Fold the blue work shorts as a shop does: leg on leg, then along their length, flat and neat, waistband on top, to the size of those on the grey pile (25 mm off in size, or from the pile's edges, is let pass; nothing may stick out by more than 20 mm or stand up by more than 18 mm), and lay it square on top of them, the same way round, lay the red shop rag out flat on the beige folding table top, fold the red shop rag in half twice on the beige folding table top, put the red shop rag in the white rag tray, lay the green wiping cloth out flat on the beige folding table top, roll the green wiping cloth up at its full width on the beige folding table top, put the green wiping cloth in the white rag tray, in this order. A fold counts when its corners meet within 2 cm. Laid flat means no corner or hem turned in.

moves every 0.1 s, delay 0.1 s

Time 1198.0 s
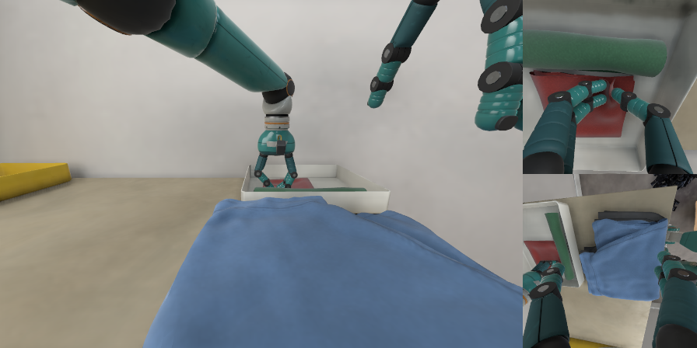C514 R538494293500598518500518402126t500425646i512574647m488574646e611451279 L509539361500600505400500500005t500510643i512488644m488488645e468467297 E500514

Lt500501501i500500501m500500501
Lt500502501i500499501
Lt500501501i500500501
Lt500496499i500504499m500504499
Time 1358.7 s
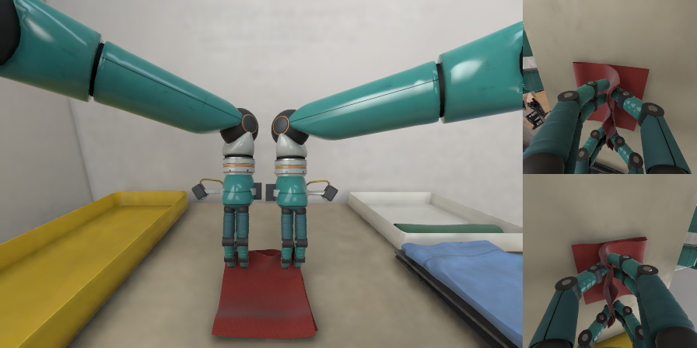C514 R514557323499595470499470405000t500491646i512504648m488508648e566484290 L490557323500595469502531595000t500509647i512492648m488491649e438477293 E500514

R500506505494500500500 L500506505495500500500
R500506504496500500500 L500506504495501500500
R499506504496500500500 L500506504496501500500
R500506504496500500500 L500506503496500500500
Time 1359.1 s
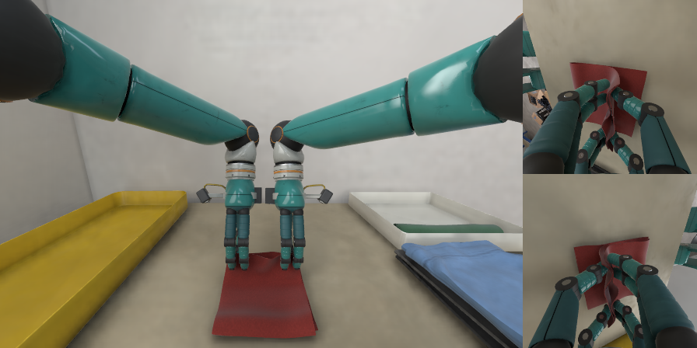C514 R514560325499592461499461408000t500491646i512504648m488508648e557488289 L490560325499592461503539592000t500509647i512492648m488491649e447483292 E500514

R500505503497500500500 L500504502497500500500
R500503501498500500500 L500503501498500500500
L500502501
hold
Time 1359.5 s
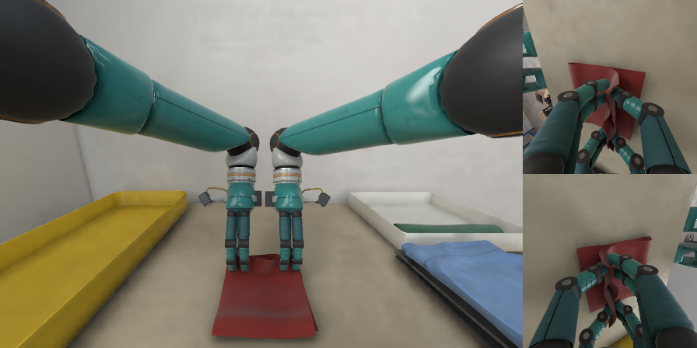C514 R514562326498590456499456410000t500491646i512504648m488508648e549490288 L490561326499590456503544590000t500509647i512492648m488491649e454487290 E500514

R500500500500500499500 L500500500500500501500
Ri500488494
hold
hold
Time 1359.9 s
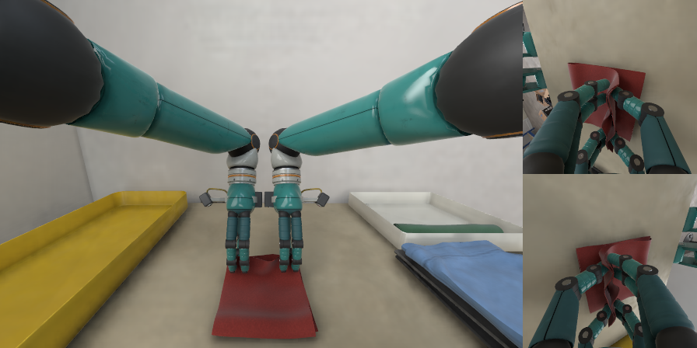C514 R513562326499590456499456410000t500491646i512504648m488508648e548490288 L490562326498590456502544590000t500509647i512492648m488491649e455488290 E500514

hold
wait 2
R501500499
hold
hold
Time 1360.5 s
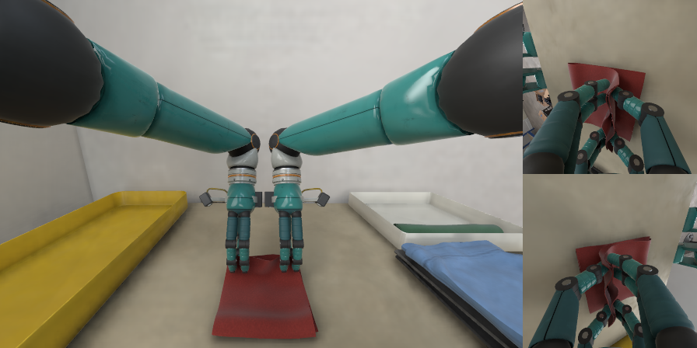C514 R514562326499590456499456410000t500491646i512504648m488508648e549490288 L490562326498590456502544590000t500509647i512492648m488491649e455488290 E500514

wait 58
R500501501 L500500501
L500501501
R500502501 L500502501
R500503502501500500500 L499503502501500500500
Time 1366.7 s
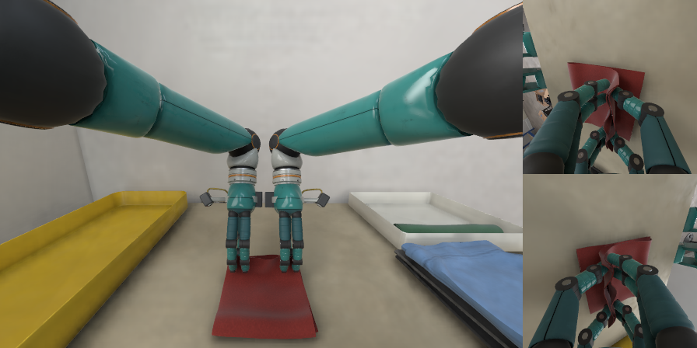C514 R514562326499590456499456410000t500491646i512504648m488507648e548490288 L490562327498590456502544590000t500509647i512492648m488491649e456488289 E500514

R500503502 L500503502
R500503501501500500500 L500503502
R500503501 L500502501
R500502501 L500501501501500500500
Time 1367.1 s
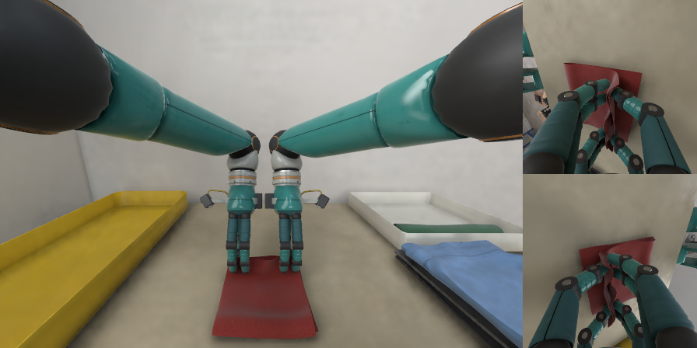C514 R514563327499590457499457410000t500491646i512504648m488507648e548491288 L490563327498590457502543590000t500509647i512492648m488491649e458489289 E500514

R499501501
hold
hold
hold
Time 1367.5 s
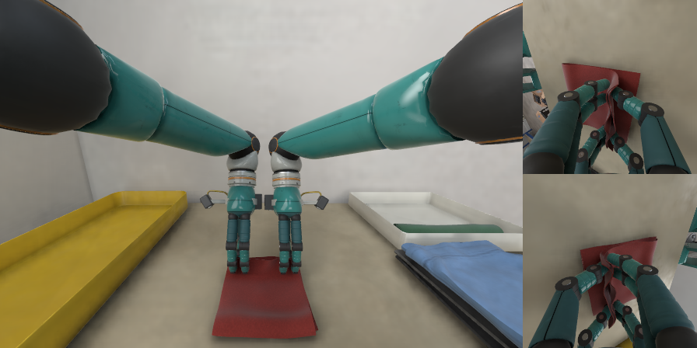C514 R514564327499590457499457410000t500491646i512504648m488507648e546491288 L490563328498591458502542591000t500509647i512492648m488491649e457489289 E500514

hold
hold
R501500500502500500500 L500501500501500500500
R501500501503500500500t500510495i500492495m500492495 L500501501502500500500t500488494i500510495m500510495
R501501502504500500500t500500498i500503498m500501498 L499501503504500500500t500499497i500500497m500501497
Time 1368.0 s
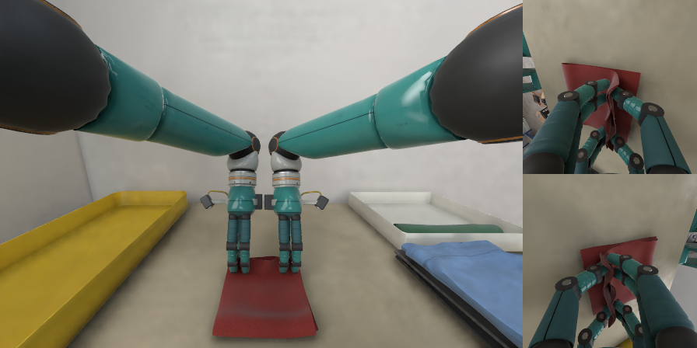C514 R514564327499591459499459409000t500491646i512504648m488507648e548491288 L490564328499591458502542591000t500509647i512492648m488491649e456489289 E500514

R500502504505500500500t500491499i500512498m500509498 L499501504505500500500t500509499i500491498m500492498
R500501504505500500500t500488500i500514499m500511499 L500501504505500500500t500511500i500489499m500490499
R500501503505500500500i500513500m500511500 L500501504505500500500t500512500i500489500m500489499
R500501503506500500500i500507500m500506500 L500500504507500500500t500506500i500494500m500494500e486489504
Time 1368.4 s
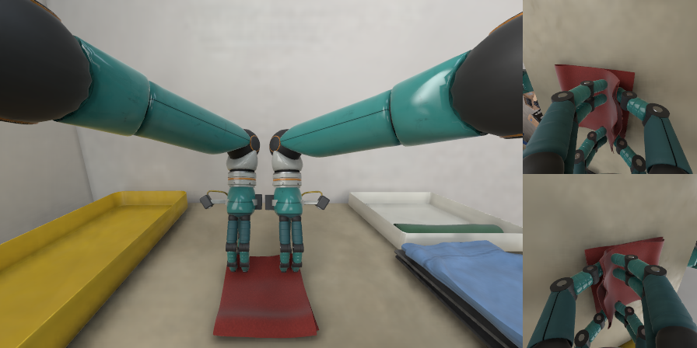C514 R514565329499594465499465406011t500485645i512512646m488513646e553490289 L490564329498593464503536593012t500515645i512486646m488487646e452487290 E500514

R500500504508500500500m500502500e516492502 L500500503508500499500t500502500i500498500
R499499504509500501500 L500500504509500499500
R500500504510500501500 L500500504510500500500t500499500
R500501503511500500500 L500500504511500500500
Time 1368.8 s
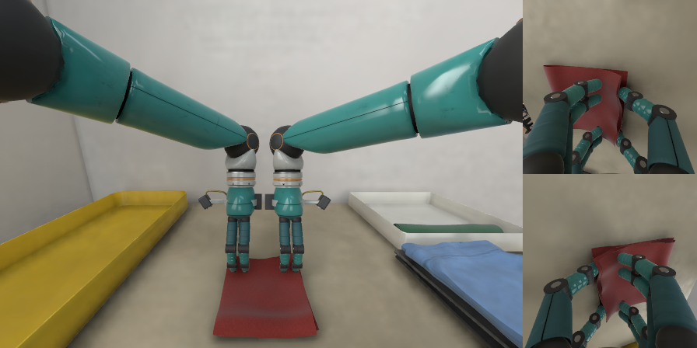C514 R514565331499597476499476403022t500479646i512519646m488519646e560487289 L490564331499597476503524597023t500521646i512481646m488481646e445482292 E500514

R500500503511501500500t500501500 L500500504511500499500
R500499504510500500500 L500500505510500499500
R500499505508500500500 L500500505508500500500
R500500506507500500500 L500500505507500500500
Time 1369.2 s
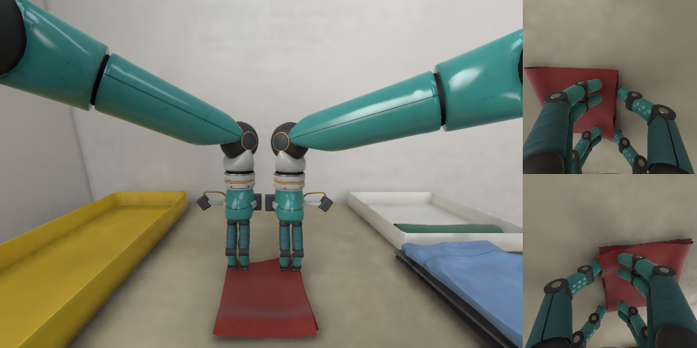C514 R514565333500600492499492400022t500480646i512519646m488519646e567485289 L490564334500600492503508600023t500520645i512481646m488481646e438478293 E500514

R500500506507500500500 L500500505507500500500e497491500
R500499505507500500500 L500500505507500500500
R500499504507500500500 L501499505507500500500
R500499503506500500500e505494501 L500499503506500500500
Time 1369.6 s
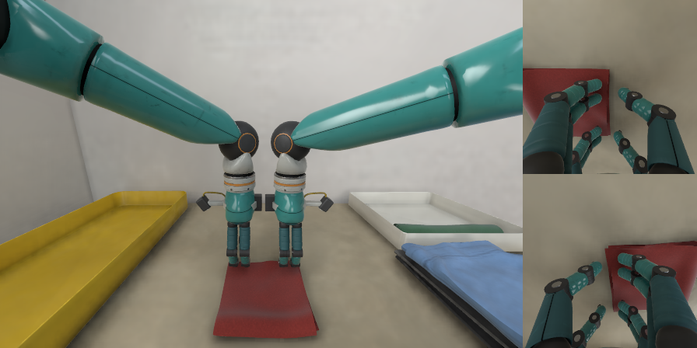C514 R514565336500600503499503400022t500480646i512519646m488519646e569483289 L490564336500600503503497600023t500520645i512481646m488481646e437475293 E500514

R500498502505500501500 L500497501505500499500
R500495501504500500500 L500494500504500499500
R500491501503500500500 L500491501503500500500
R500489501502500500500 L500490500502500500500
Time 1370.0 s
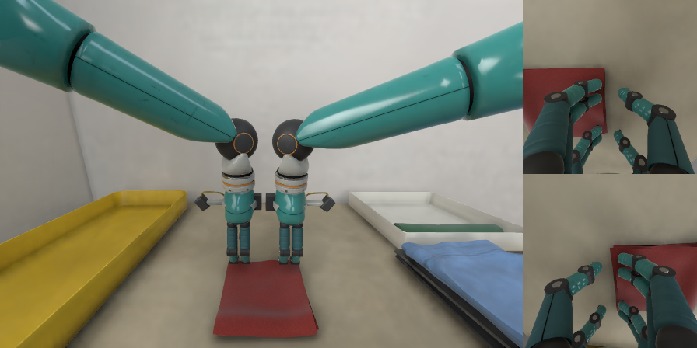C514 R514563337500599511499511401022t500480646i512519646m488519646e572481289 L490563337501599511503489599023t500520645i512481646m488481646e434472293 E500514

R500489499502500500500 L500490498502500500500
R500489496 L499489496
R500489492 L499488493
R501488489 L500487490
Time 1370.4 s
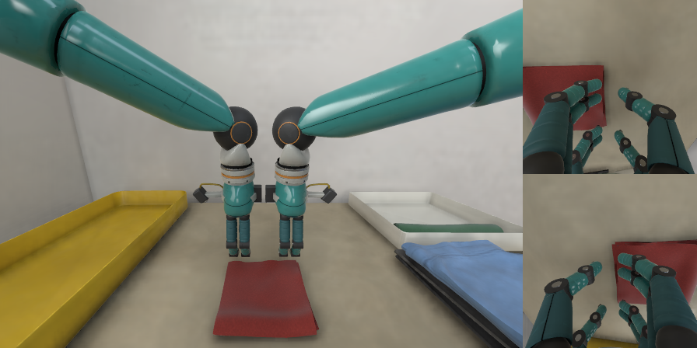C514 R514558336500599514499514401022t500480646i512519646m488519646e574478289 L490558336501599514503486599023t500520645i512481646m488481646e432468293 E500514

R501487487 L501486488
R500489488 L501487488e497486498
R500492491 L500491490
R500496494 L499495495
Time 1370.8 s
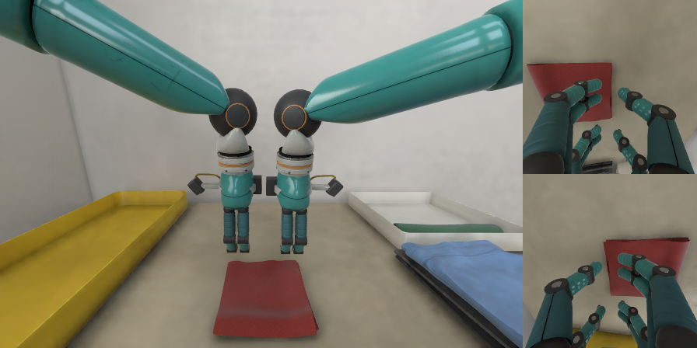C514 R514553331500599514499514401022t500480646i512519646m488519646e577474289 L490552331501599514503486599023t500520645i512481646m488481646e430462292 E500514

hold
hold
hold
hold
B499500500
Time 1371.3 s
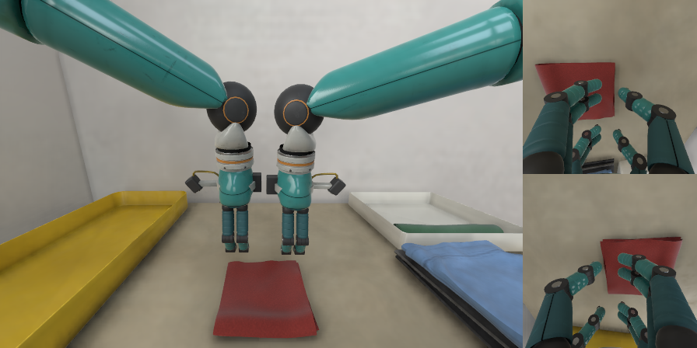C514 R514552330500599514499514401022t500480646i512519646m488519646e578473288 L490551330501599514503486599023t500520645i512481646m488481646e429461292 E500514

B491500500
B477500500
B462500500
B451499499
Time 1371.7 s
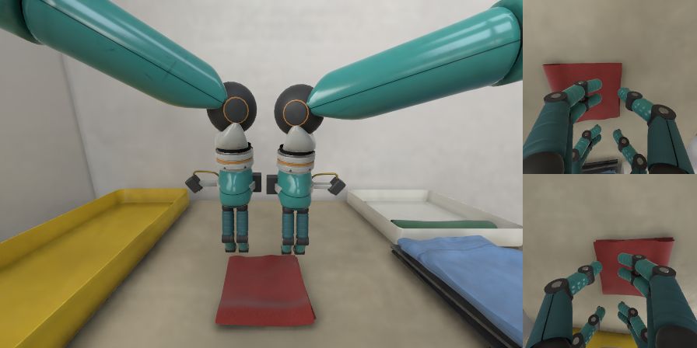C515 R515553325499599513500513401022t500480646i512519646m488519646e580473286 L491552325500599513501487599023t500520645i512481646m488481646e431461287 E500514

B446499499
B448499499
B456500500
B469500500
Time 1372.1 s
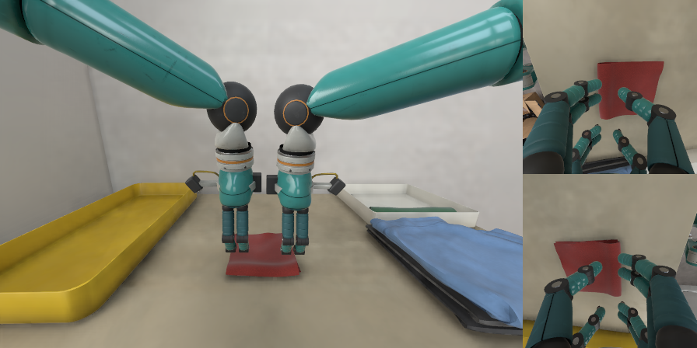C514 R512553325499599514500514401022t500480646i512519646m488519646e577474288 L489552326500599514501486599023t500520645i512481646m488481646e428462289 E500514

B486500500
hold
hold
hold
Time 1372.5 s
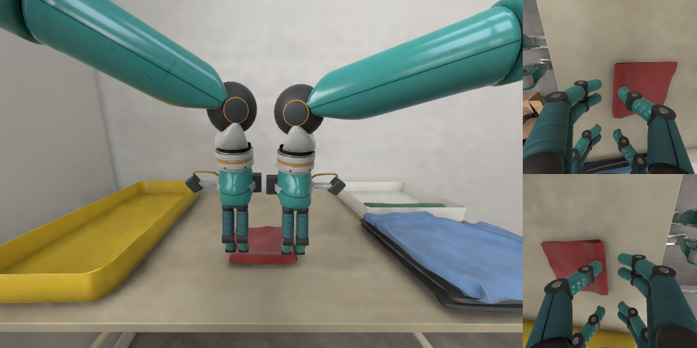C514 R512552330499599514501514401022t500480646i512519646m488519646e577473290 L488551330500599514501486599023t500520645i512481646m488481646e428461290 E500514

hold
hold
hold
hold
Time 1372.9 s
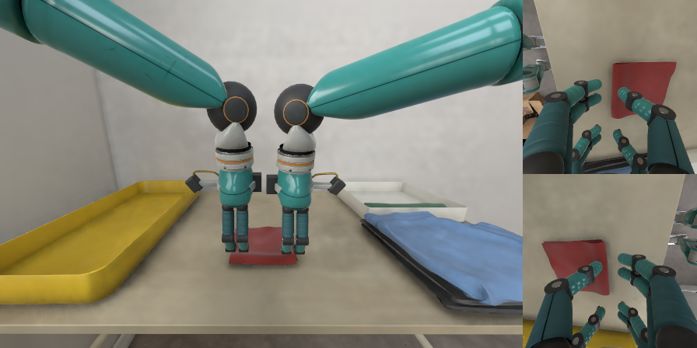C514 R512552329499599514501514401022t500480646i512519646m488519646e577473290 L488551329500599514501486599023t500520645i512481646m488481646e428461290 E500514

hold
hold
R499501506503500500500 L500501506503500500500
R499502514506500500500 L499504513506500500500
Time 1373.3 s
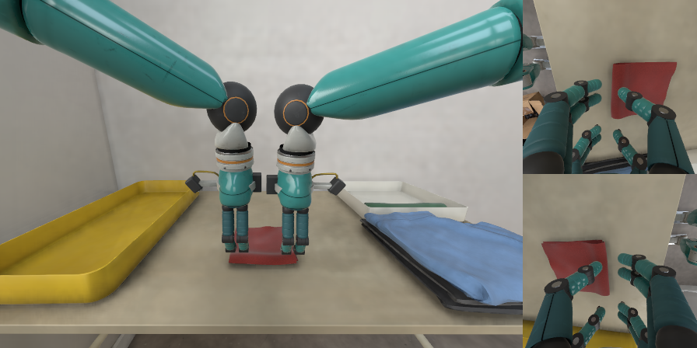C514 R512552330499599515501515401022t500480646i512519646m488519646e577473290 L488551330500599514501486599023t500520645i512481646m488481646e428461290 E500514

R498504520508500500500 L499506518508500500500
R498505523511500500500 L499506522511500500500
R498507520512500500500 L499507520512500500500
R498508517512500500500 L499508516512500500500
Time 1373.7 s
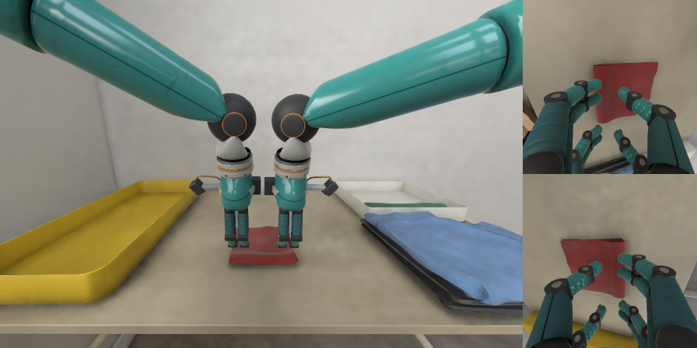C514 R511554339499596528501528404022t500480646i512519646m488519646e575475290 L488554338500596528501472596023t500520645i512481646m488481646e429463290 E500514

R499508514510500500500 L500509512510500499500
R499508510508500500500 L501509510508500499500
R500509508505500500500 L501510509505499500500
R500510507503499500500 L500511507503500500500
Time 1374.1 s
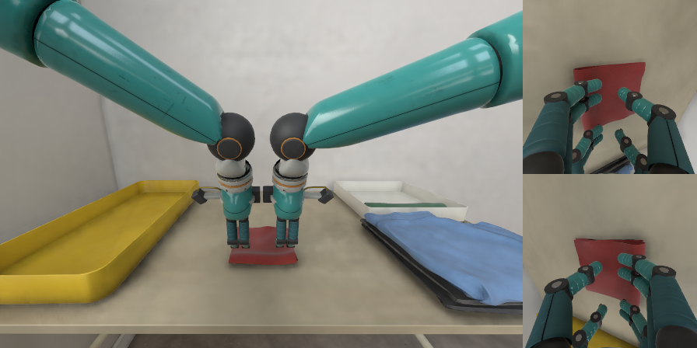C514 R511558345499591541501541409022t500480646i512519646m488519646e574477290 L488558344501591541500459591023t500520645i512481646m488481646e430465290 E500514

R501511505502500500500 L500512505502500500500e505506501
R500510504502500500500 L500510504
R500507502 L501507502501500500500
R500505500 L500506501
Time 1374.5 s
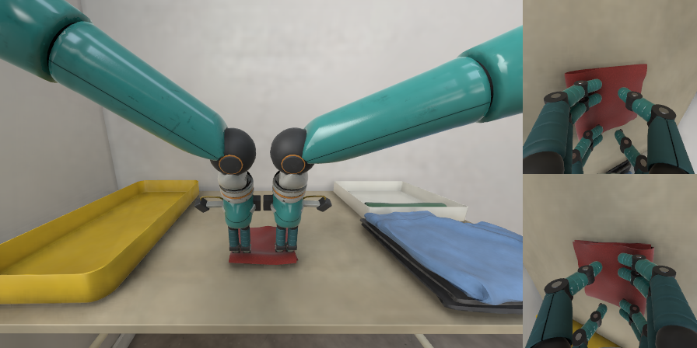C514 R511562347499590544501544410022t500480646i512519646m488519646e573481290 L488562346500590543500457590023t500520645i512481646m488481646e433468291 E500514

R500505499 L499505500501500500500
R500505500 L499505499
R500504500 L500504499
L500503500
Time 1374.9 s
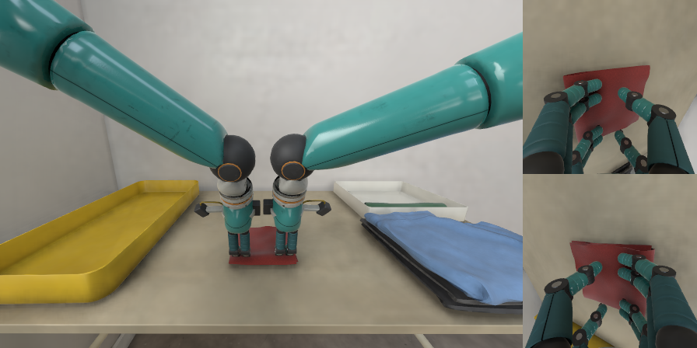C514 R511564347499590544501544410022t500480646i512519646m488519646e572482290 L488564346500590544500456590023t500520645i512481646m488481646e433470291 E500514

R500501500
Ri500500501 L500501501
hold
hold
hold
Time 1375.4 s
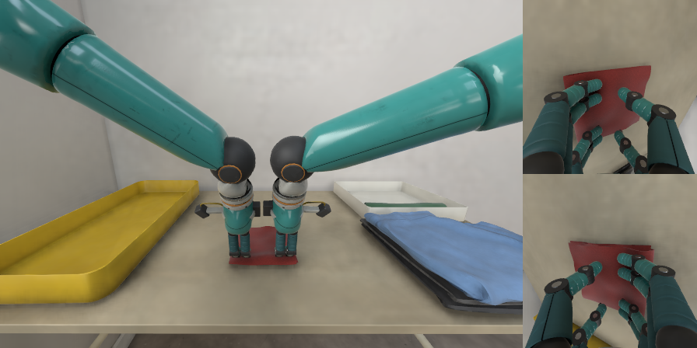C514 R511564347499590544501544410021t500480646i512518647m488519646e572482290 L488565346500590544500456590022t500520645i512481646m488482647e433470291 E500514

hold
Lm500500501
Ri500502500
Li500500501
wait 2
Lm500499500
R500501500 Li500499500
hold
R500502500i500502501
hold
R500502500 L500501500i500499500m500499500
hold
Lm500498500
R500502501 Li500498500
hold
Ri500504502
Rm500501501
hold
Lm500498501
R500502499 L500500499
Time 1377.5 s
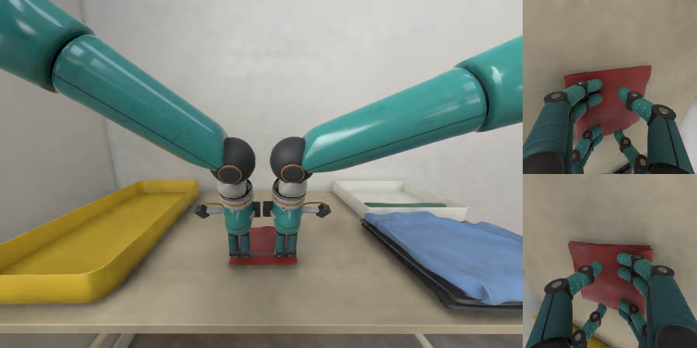C514 R511565347499590544501544410021t500480646i512518647m488519647e572483290 L488565346500590544500456590022t500520645i512481646m488481646e433470291 E500514

R500502497i500505501 L500500497i500498501
R500502494 L499501495
R501502491 L499501493
R501502490i500506502 L500500491
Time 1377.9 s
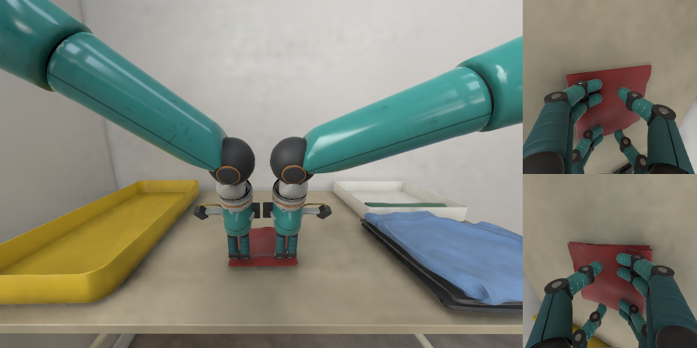C514 R511565345499590544501544410021t500480646i512518646m488518647e573483290 L488565345500590544500456590022t500520645i512481646m488481647e433470291 E500514

R501502491 L500501491
R500502491i500506502 L500501491
R500502490m500502500 L500501491
R500503489i500507502 L500501491
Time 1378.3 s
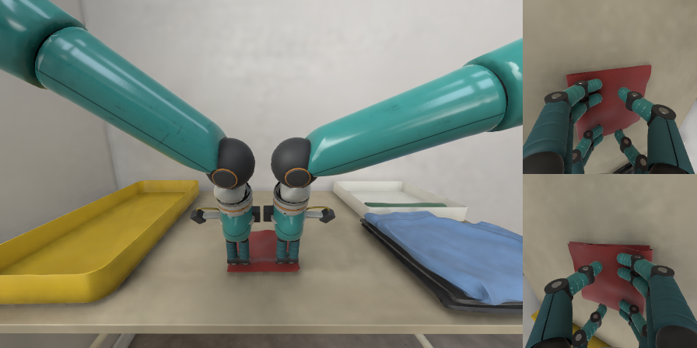C514 R511565341499590544501544410021t500480646i512518646m488519647e574482290 L488565340500590544500456590022t500520645i512481647m488481647e431469291 E500514

R500503490e502498500 L500501491
R500503490 L500501491
R500503489 L500501491
R501503489i500508502 L500501490
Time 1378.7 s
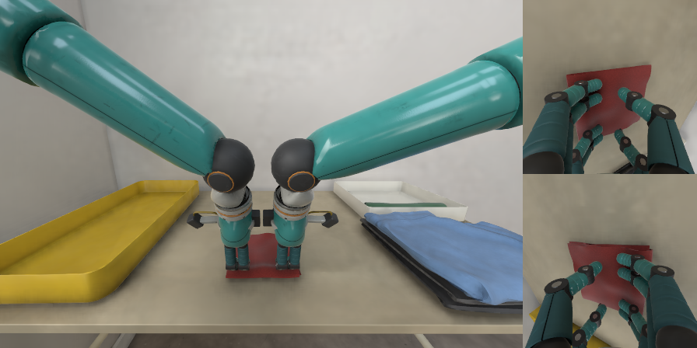C514 R511565337499590544501544410021t500480646i512518646m488519646e575481290 L488565337500590544500456590022t500520645i512481647m488481647e431468291 E500514

R501503489 L500501490
R500503489 L500501490m500497501
R501503489 L500501490
R501503490i500509502 L500501492
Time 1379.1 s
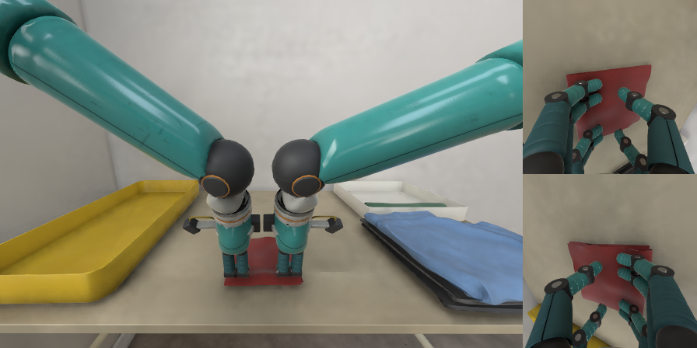C514 R511565333499590544501544410021t500480646i512518646m488519646e577481289 L488565332500590544500456590022t500520645i512481647m488481647e430468290 E500514

R501503492 L500501494
R501503495 L500501496
R501503497i500509502
Rm500502501
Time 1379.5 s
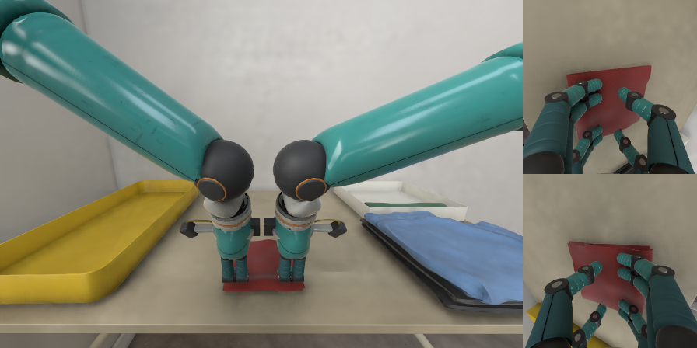C514 R511565330499590544501544410021t500480646i512518646m488519646e578481289 L488565330500590544500456590022t500520645i512481647m488481647e429468290 E500514

Ri500510502
Lm500497500
hold
R501503498 L500501499
R501503496 L499501496
R500503493 L499500493m500498501e501497499
R500503490i500509503 L499500492
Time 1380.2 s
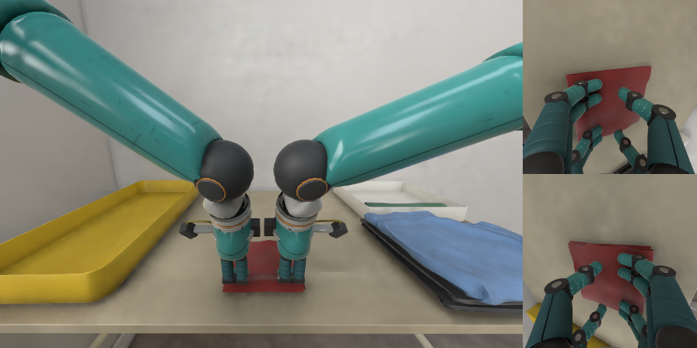C514 R511565329499590544501544410022t500480646i512519646m488519647e578481289 L488565329500590544500456590023t500520645i512481647m488480646e429468290 E500514

R500503489 L500500491
R501504490 L499501491i500500501
R501503490 L500501491i500501500m500499500
R501503490m500501500 L500501491i500500499
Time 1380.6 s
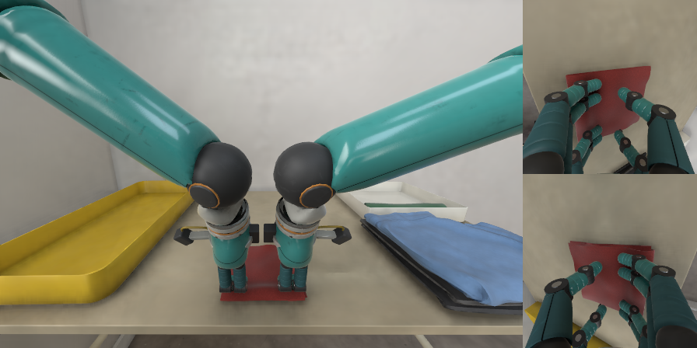C514 R511565326499590544501544410022t500480646i512519647m488520647e578482289 L488565325500590544500456590023t500520645i512480647m488480647e428467290 E500514

R501503489 L500501491i500500499
R501503490 L500500492i500499500m500499501
R501504490 L500500491
R501503490 L500501490
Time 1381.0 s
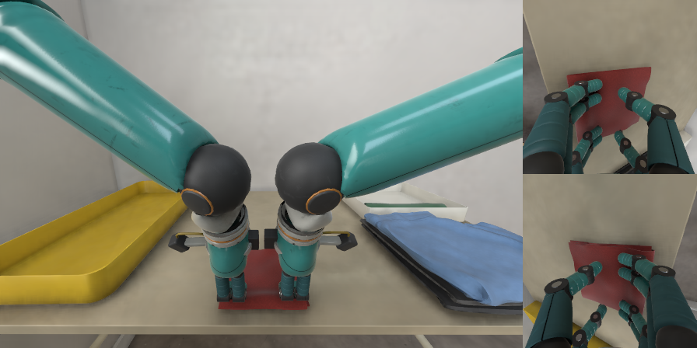C514 R511565322499590544501544410022t500480646i512519647m488520647e579482288 L488565321500590544500456590022t500520645i512481646m488481646e428467290 E500514

R501503489 L500501491
R501503489 L500500491m500499500
R501503489i500508502m500499500 L500500491
R501503490 L500501491
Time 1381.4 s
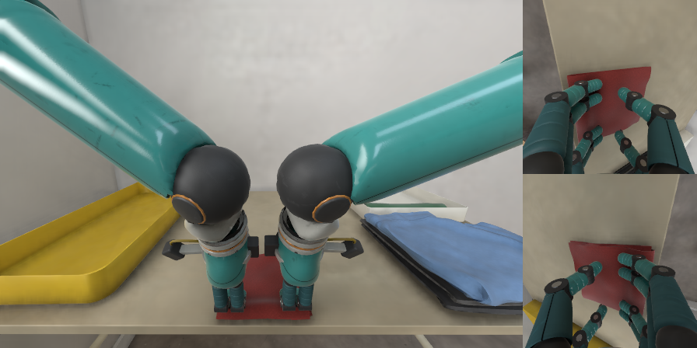C514 R511565318499590544501544410022t500480646i512519647m488520647e580482288 L488565317500590544500456590022t500520645i512481647m488481647e428467290 E500514

R501503490 L500501491
R500503489 L500500491
R500503489 L500500491
R500503490 L499500491
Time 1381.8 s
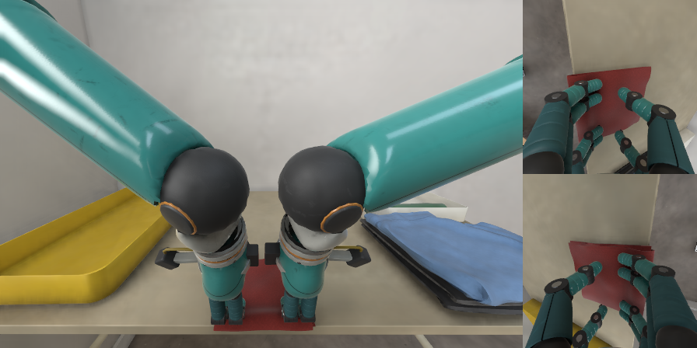C514 R511565313499590544501544410022t500480646i512519647m488519647e580483288 L488565313500590544500456590022t500520645i512481647m488481647e428468290 E500514

R500502492 L499501492
R500502493 L500501494
R500503495
hold
